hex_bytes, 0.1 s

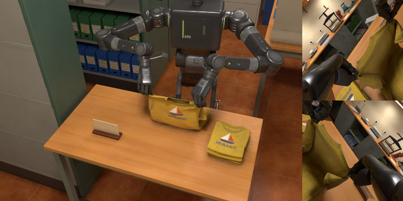R -62 1036 1317, -4 100 0, 5 0 -100, 0, tips 13 47 121, 22 50 125, 3 46 124, -13 46 122, -28 49 109. L 180 1036 1218, 3 100 -2, 71 -1 70, 0, tips 13 -39 125, 24 -49 125, 2 -52 127, -13 -47 122, -28 -49 110. Base. Camera 1260, -3 64 77, 100 5 0

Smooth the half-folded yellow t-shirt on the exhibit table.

800800800800800800FF9800800800800800800800800800800800800800800800800800800800800800FFF800800800800800800800800800800800800800800800800800800
